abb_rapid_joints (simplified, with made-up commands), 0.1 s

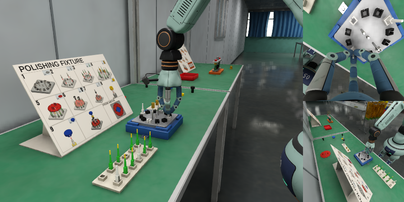R joints 12 25 110 5 36 61, 433 -87 81, 0 2 -100, 24 -97 -2, 2, tips 0 -9 146, 8 4 147, -8 5 146. Torso joints 255. Base. Camera 174 649 347, 39 -88 -29, -91 -41 0
MoveAbsJ [11.5,24.9,110.4,4.9,36.4,61.0], v10, fine, tool0;
g_MoveTo 2.2;
Set_thumb [0.0,-9.1,146.1];
Set_index [7.8,4.4,146.6];
Set_middle [-8.0,4.7,146.1];
Set_torso [255.0];
Set_base [0.0,0.0,0.0];

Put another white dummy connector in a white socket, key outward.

MoveAbsJ [11.5,25.0,110.4,4.9,36.2,61.0], v10, fine, tool0;
g_MoveTo 0.0;
Set_thumb [0.0,-6.3,145.4];
Set_index [4.5,2.3,145.0];
Set_middle [-4.6,3.0,144.3];
